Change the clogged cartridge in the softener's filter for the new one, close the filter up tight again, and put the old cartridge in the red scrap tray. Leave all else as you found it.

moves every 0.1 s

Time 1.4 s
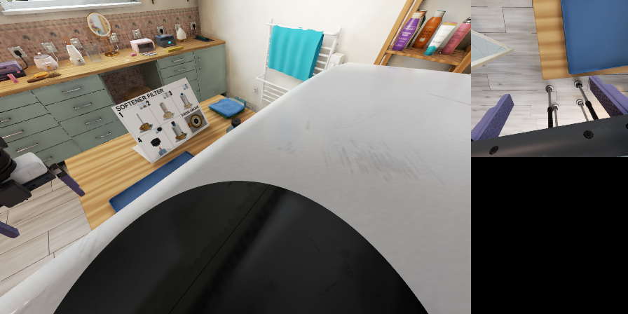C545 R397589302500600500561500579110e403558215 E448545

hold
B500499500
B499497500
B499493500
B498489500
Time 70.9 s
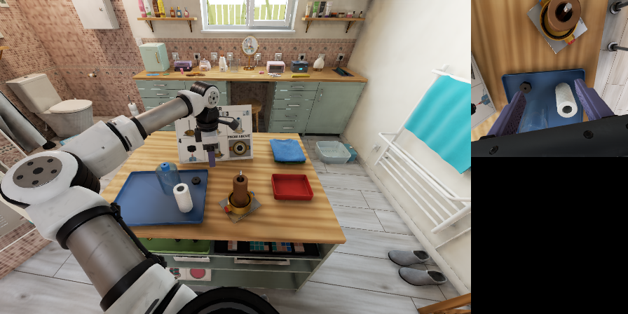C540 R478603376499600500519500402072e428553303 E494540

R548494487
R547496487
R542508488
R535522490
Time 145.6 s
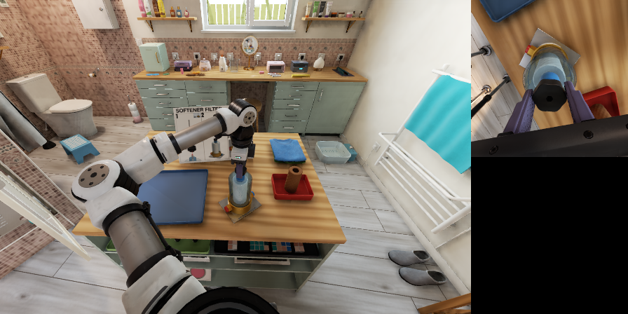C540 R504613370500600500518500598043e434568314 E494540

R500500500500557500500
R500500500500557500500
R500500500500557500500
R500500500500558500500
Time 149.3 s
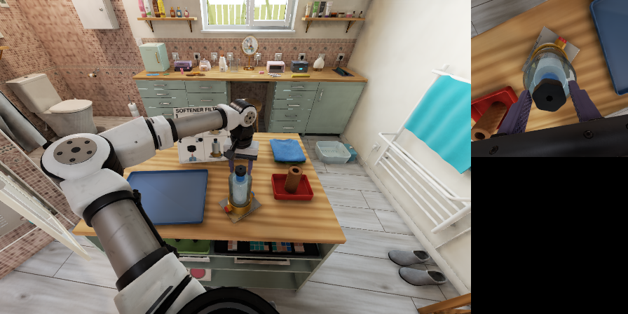C540 R504613369500600500400500509054e436550311 E494540

R500500500500445500500e500498499
R499500500500445500500e499503500
R500500500500445500500
R500501500500445500500e501497500
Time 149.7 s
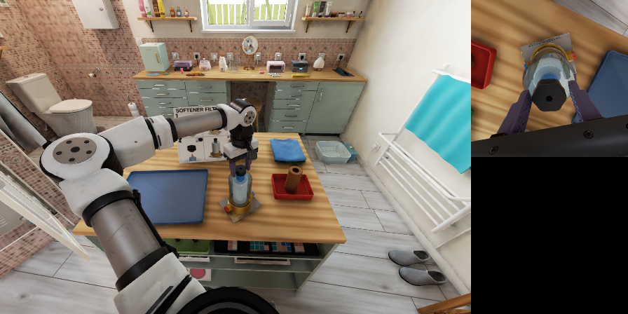C540 R504613369500600500423500437054e436550310 E494540

R500499500500445500500e499502501
R500500500500445500500
R500500501500447500500e502494499
R500500500500451501500
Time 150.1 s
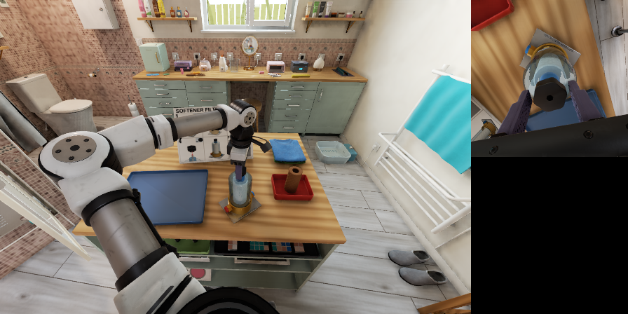C540 R504613369500600500487500401054e436549310 E494540

R501500499500462500500
R500500500500475500500
R500500500500487500500
hold
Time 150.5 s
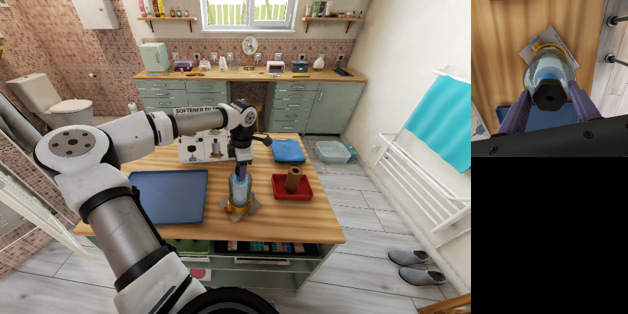C540 R504613369500600500519500402054e437546310 E494540

hold
R500500500500501500460
R500500500500500500460
R500500500500500500460
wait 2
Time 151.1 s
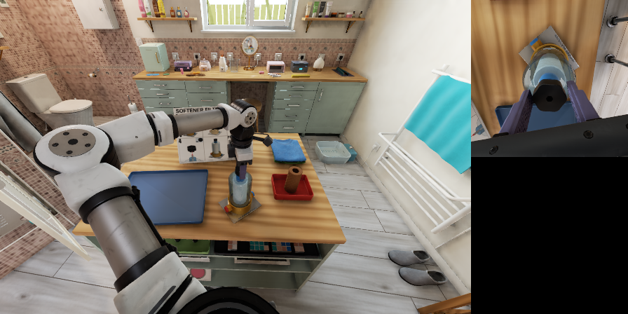C540 R504613369500600500519500402044e437546310 E494540

R500500500500500500460
R500500500500500500490
R500500500500500500490
R500500500500500500490
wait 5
R500500500500504500500
R500500500500508500500
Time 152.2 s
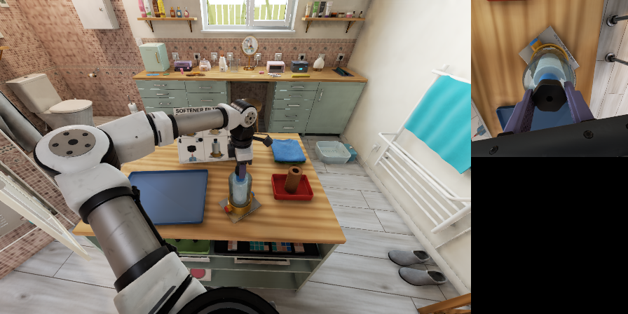C540 R504613369500600500515500401043e437546310 E494540

R499500500500516500500
R499500500500523500500
R499500500500532500500
R500500500500540500500
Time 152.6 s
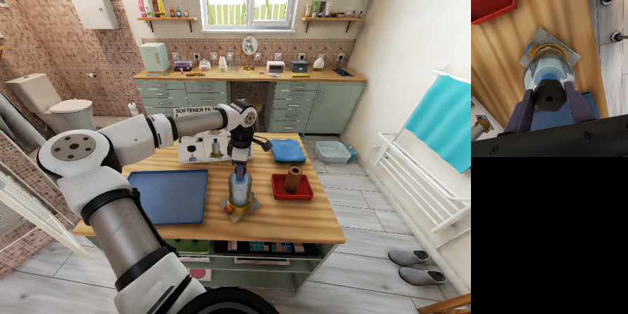C540 R504613369500600500479500402043e436548310 E494540

R500500500500547500500
R500500500500551500500e496517504
R500500500500552500500
R500500500500553500500
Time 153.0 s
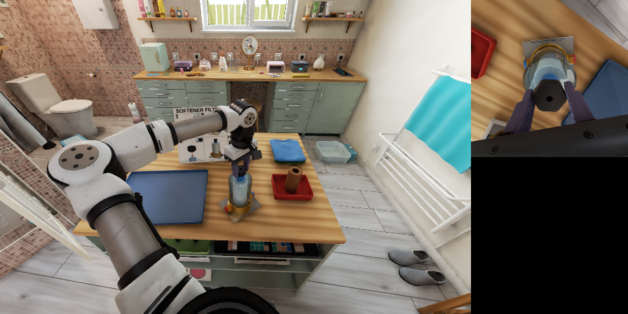C540 R504613369500600500421500439043e435554311 E494540

R500500500500553500500
R500500501500553500500
R500500501500553500500
R500500501500553500500
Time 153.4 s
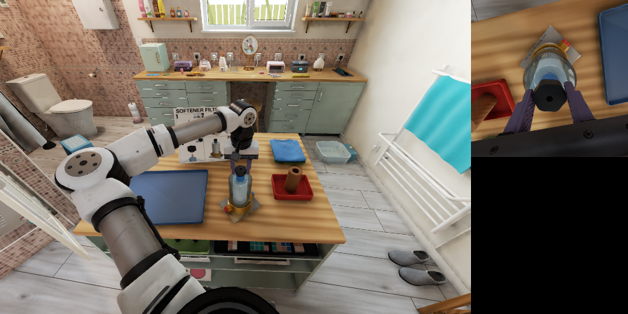C540 R504613369500600500400500500043e434559312 E494540

R500500501500553500500
R500500501500553500500
R500500501500553500500e500513503
R500500500500553500500
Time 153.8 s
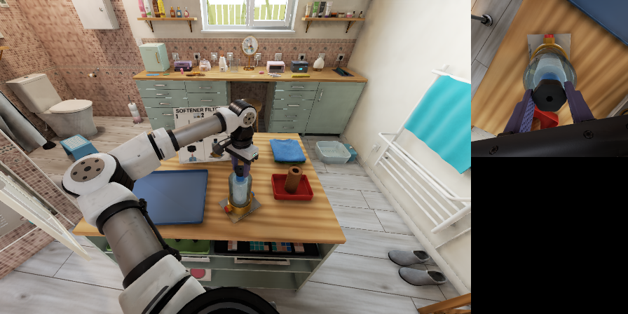C540 R504613369500600500433500575043e433563313 E494540

R500500500500553500500
R500500500500553500500
R500500500500553500500
R500500501500552500500
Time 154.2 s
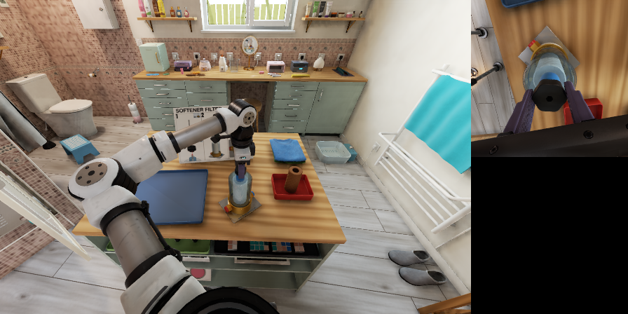C540 R504613369500600500502500600043e433567314 E494540

R500500500500549500500
R500500500500545500500
R500500500500538500500
R500500500500530500500
